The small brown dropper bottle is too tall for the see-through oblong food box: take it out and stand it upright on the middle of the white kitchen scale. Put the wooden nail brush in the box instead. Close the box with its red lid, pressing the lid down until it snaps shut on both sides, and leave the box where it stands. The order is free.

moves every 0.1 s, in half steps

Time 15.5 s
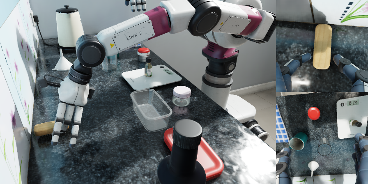C532 R492542488500600500536501407126t500425645i523574647m500574647r477574647e525482561 L440603368456588484467500594047t500533645i523400632m500469646r477402633e540535403

Lt500495501i500497497m500504501
Lt500490500m500505500
Lt500495500m500505500
Lt500495500m500506500
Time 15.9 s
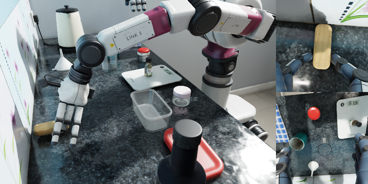C532 R492542488500600500536501407126t500425645i523574647m500574647r477574647e525482561 L440603368456588484466500594036t500527645i523401632m500473647r477402633e540535403

Lt500499500m500501500
Lt500495499i500497498m500506498r500496497
Lt500491498i500501500m500512496r500499499
Lt500488497i500504503m500517495r500503503
L503496500i500506505m500515495r500506505
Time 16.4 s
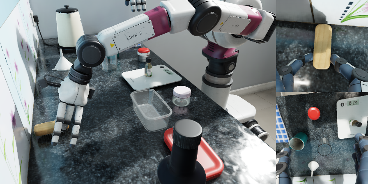C532 R492542488500600500536501407126t500425645i523574647m500574647r477574647e525482561 L440603368456588484466500594031t500525645i523402633m500476646r477401633e540535403

L506486500i500506505m500516495r500506505
L507472501t500489496i500507505r500506505
L508454503i500506504r500505504e516470493
L513442504i500506504
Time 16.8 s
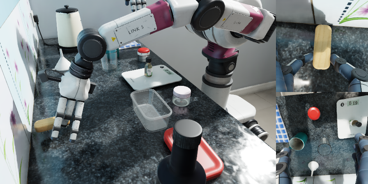C532 R492542488500600500536501407126t500425645i523574647m500574647r477574647e525482561 L441598368456588484467500594031t500524645i523410639m500476646r477409638e542530402

L514432503t500489497i500506504r500503502
L516436504
L511448506
L506464503
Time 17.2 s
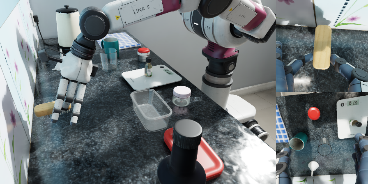C532 R492542489500600500536501407126t500425645i523574647m500574647r477574647e525482561 L444585369456588484466500594031t500524645i523415642m500476646r477413641e546521402

L503482500i500499499
hold
L500498500i500500499
Li500502501
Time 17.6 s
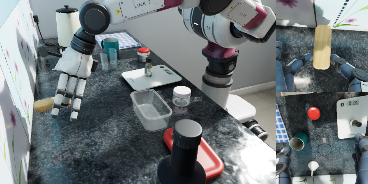C532 R492542488500600500536501407126t500425645i523574647m500574647r477574647e525482561 L444583369456588484466500594031t500524645i523415642m500476646r477413642e546520402

Li500504502
L513498502499510499500i500505502
L531494506497522494500
L551490509496536490500i500503501
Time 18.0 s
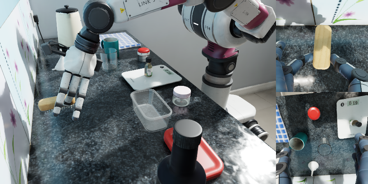C532 R492542488500600500536501407126t500425645i523574647m500574647r477574647e525482561 L449582370457589487477503597031t500524645i523421644m500476646r477413642e549518400

L562486512494548489500
L569486511495554486500
L573484509493556484500
L573484512493556484500
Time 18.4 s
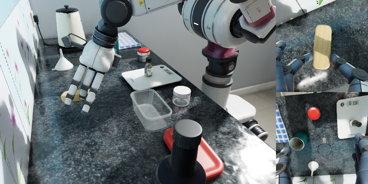C532 R492542488500600500536501407126t500425645i523574647m500574647r477574647e525482561 L463579373463593498515508598031t500524645i523421644m500476646r477413642e560511393

L575482514496556484500e553488465
L573484512496556484500e548494467
L573488512493556484500e546494472
L572490514493556484500
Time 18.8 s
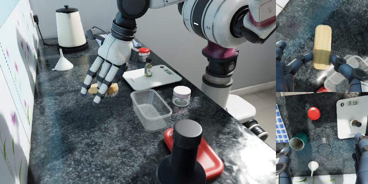C532 R492542488500600500536501407126t500425645i523574647m500574647r477574647e525482561 L479576376473596506554509584031t500524645i523421644m500476646r477413642e571508386

L568490515495556483500
L561492511495556483500
L555496511495554483500
L563502513495548486500
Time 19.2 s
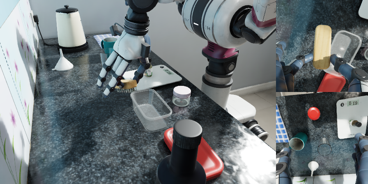C532 R492542488500600500536501407126t500425645i523574647m500574647r477574647e525482561 L492575379487599510583505556031t500524645i523421644m500476646r477413642e577507384

L578508519494540489500
L576512518496532490500e551498478
L559514512497528491500e536504482
L534514503499518493500
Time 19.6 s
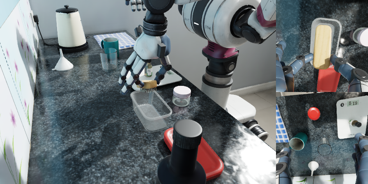C532 R492542488500600500536501407126t500425645i523574647m500574647r477574647e525482561 L506578382495599509593502535031t500524645i523421644m500476646r477413642e587506380

hold
L501500501
hold
hold
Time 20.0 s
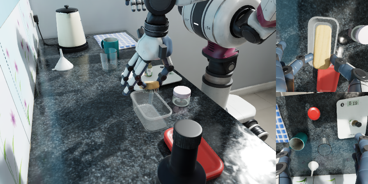C532 R492542488500600500536501407126t500425645i523574647m500574647r477574647e525482561 L507578382496600509594501535031t500524645i523421644m500476646r477413642e587506380

L501518496508500503500
L504536490516500504500
L507554490514500506500
L506560494510500504500
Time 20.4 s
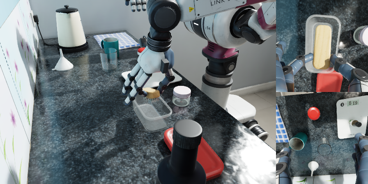C532 R492542488500600500536501407126t500425645i523574647m500574647r477574647e525482561 L508587381493598517594500534031t500524645i523421644m500476646r477413642e589511376

L501554499
L499544499
L500534500
L501528501t500492498m500512497
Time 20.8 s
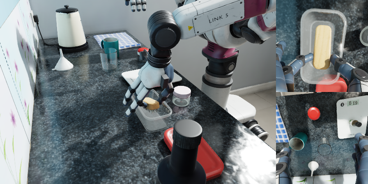C532 R492542488500600500536501407126t500425645i523574647m500574647r477574647e525482561 L508596381493598518594500534031t500524645i523421644m500476646r477413642e588515374

Lt500497499m500504499r500499500
L500504500t500501500m500499500
Lt500502500m500498500
Lt500504500m500497500
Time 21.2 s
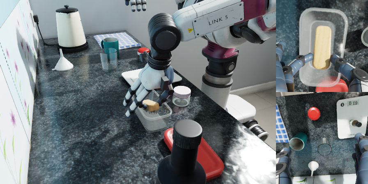C532 R492542489500600500536501407126t500425645i523574647m500574647r477574647e525482561 L508596381492598518594501534032t500525645i523421644m500475646r477413641e588515374

Lt500505500m500495500
Lt500506500
Lm500494500
Lt500507501m500493501
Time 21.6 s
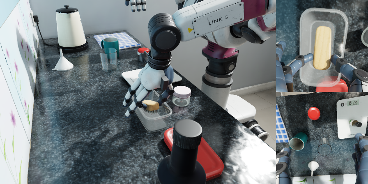C532 R492542489500600500536501407126t500425645i523574647m500574647r477574647e525482561 L508596381492598518594501534033t500526644i523421644m500475645r477413641e588515374

L501504499t500507501m500492501
Lt500508501m500491501
Lt500509501m500490501
Lm500489501
Lt500510502m500488502
Lt500510502m500487502
Lt500511502m500487502
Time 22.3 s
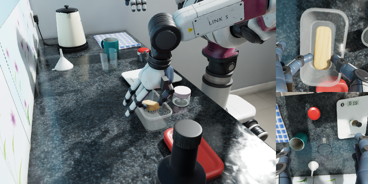C532 R492542489500600500536501407126t500425645i523574647m500574647r477574647e525482561 L508596381492598518594501534035t500527644i523421644m500475645r477413641e588515374

L501504499m500486502
L500496500t500511501m500485502
L500484500t500515501i500496498m500482502r500499499e503498500
L501470501493500496500t500525500i500487493m500472501r500491494e500486508
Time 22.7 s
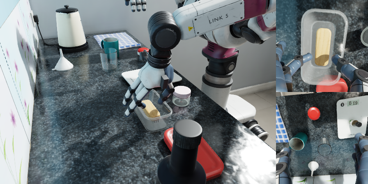C532 R492542488500600500536501407126t500425645i523574647m500574647r477574647e525482561 L507595381492598518594501534043t500530644i523421644m500470646r477413641e588515374

L503460503486500494500t500535498i500486492m500463498r500488491
L500454503482500493500t500543494i500487491m500456493r500489492
L496448501479500493500t500527498i500489492m500478498r500495496
L499456501482500493500t500510501i500492494m500494501
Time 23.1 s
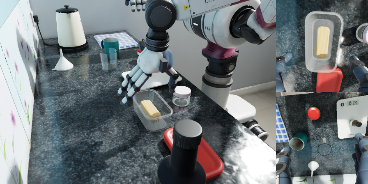C532 R492542488500600500536501407126t500425645i523574647m500574647r477574647e525482561 L508585381497600506594501534125t500569642i523405635m500427643r477402633e587508379

L499466501486500494500t500502502i500495496m500504503r500496496
L497482500493500496500i500496497
Lt500499501r500497497
Lr500498498
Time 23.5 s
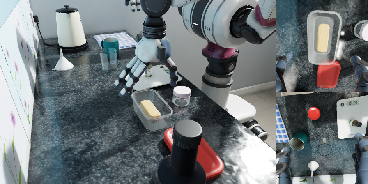C532 R492542488500600500536501407126t500425645i523574647m500574647r477574647e525482561 L507581381500600500594500534122t500571644i523398629m500431646r477402633e585504382

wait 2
Li500501501r500498498
Lt500502500i500508506m500499500r500504502
Lt500504500i500518512m500497500r500513508
Lt500505500i500523514m500496500r500514508
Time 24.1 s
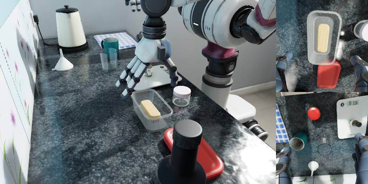C532 R492542488500600500536501407126t500425645i523574647m500574647r477574647e525482561 L507581381500600500594500534125t500572645i523406635m500429646r477410639e585504382

Li500520511m500497501r500515507
Lr500508503
Lr500503500
Li500503501r500498497
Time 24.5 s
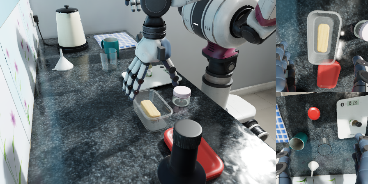C532 R492542488500600500536501407126t500425645i523574647m500574647r477574647e525482561 L507581381500600500594500534126t500575645i523425646m500426647r477429650e585504382

Lr500496497
L507500490t500497501r500498498
L522500473t500495502i500502501m500502501r500501499
L536500454t500497500i500504500m500503500r500503499e538512476
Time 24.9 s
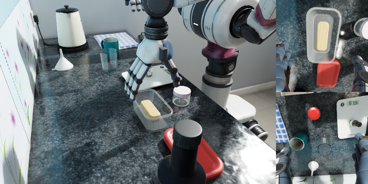C532 R492542489500600500536500407126t500425645i523574647m500574647r477574647e525482561 L509581378500600500594500535126t500573646i523427647m500427647r477427648e587505381

L546498435t500499500i500502500m500501500r500500499e546516472
L553500426499498499500t500495502i500503501m500503501r500501501e550518474
L556506423t500501500i500499500m500499500r500499500e550522474
L553512426500498500500t500496501i500503501m500502501r500503501
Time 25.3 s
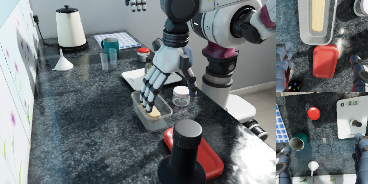C532 R492542489500600500536500407126t500425645i523574647m500574647r477574647e525482561 L520581364500600500594500535124t500570647i523430647m500429648r477429648e597509375

L549516430504498501500t500493502i500505501m500503501r500505501
L540520441506498503500t500490502i500506501m500505501r500506501
L529522455504500501500t500503498i500499499m500500499r500500499
L517516472503500500500t500504498i500498499m500497499r500497499
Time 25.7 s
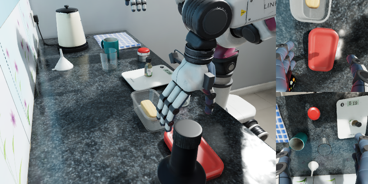C532 R492542488500600500536501407126t500425645i523574647m500574647r477574647e525482561 L528585351498600503593501536114t500564648i523434648m500433648r477434648e605514371

L510508487t500499500i500501500m500499500r500499500
L503502497t500504498i500498499m500500499r500498499
hold
Lt500504498r500499499
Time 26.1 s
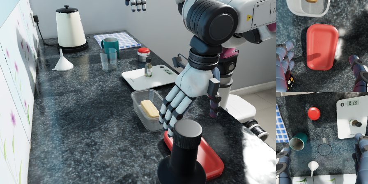C532 R492542488500600500536501407126t500425645i523574647m500574647r477574647e525482561 L530586350498600504593500536120t500569646i523432647m500432647r477431647e606515370

Lm500499499
hold
L501510496t500498500i500501500
L504528487t500492502i500504501m500503501r500503501
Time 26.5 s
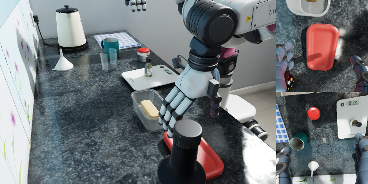C532 R492542489500600500536501407126t500425645i523574647m500574647r477574647e525482561 L530588349498600504593500536121t500569645i523432647m500431647r477431647e606515370

L507550479t500497500i500503500m500503500r500503500e503528486
L507568476t500494502i500503501m500504501r500503501
L506570480t500487503i500507502m500507502r500507502
L502558490t500501500i500501500m500501500r500501500
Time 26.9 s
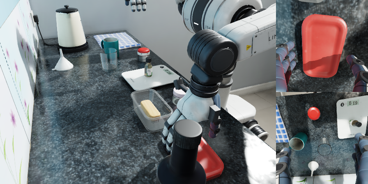C532 R492542488500600500536501407126t500425645i523574647m500574647r477574647e525482561 L531601345499600504593500536106t500560647i523437648m500437648r477436648e605521368

L500544497500502503500t500496500i500503500m500502500r500502500
L500534500t500504497i500500498m500500498r500500498
L503522500t500500499i500500499m500500499r500500499
L501510501t500490501i500505501m500506501r500505501
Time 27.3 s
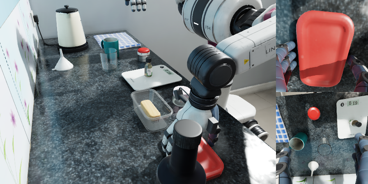C532 R492542488500600500536501407126t500425645i523574647m500574647r477574647e525482561 L531607345498600504594501535107t500562646i523438647m500437647r477437647e604524367

Lt500502499i500499500m500499500r500500499
L500500500m500499500
Lt500498498i500506499m500506499r500505499
Lt500498500i500500499m500499500r500501500
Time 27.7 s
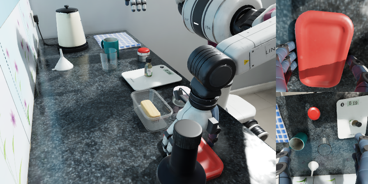C532 R492542488500600500536501407126t500425645i523574647m500574647r477574647e525482561 L531607345497600504594501535100t500560645i523442647m500442647r477441646e604524366

Lt500491501i500504501m500503501r500504501
Lt500498500i500505500m500504500r500505500
Li500505500m500508499r500504500
Lt500505499i500498500m500502499r500499500
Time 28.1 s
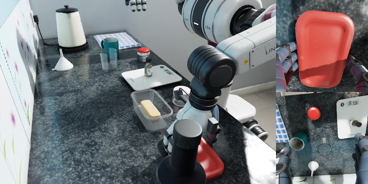C532 R492542488500600500536501407126t500425645i523574647m500574647r477574647e525482561 L531607345497600504594501535095t500558645i523445647m500445647r477444647e604524366

L500494500t500498500i500501500m500498500r500501500
L500484500t500488501i500506501m500502501r500506501
L500470500t500478500i500512500m500509501r500512500
L500454500t500477499i500513500m500512500r500513500
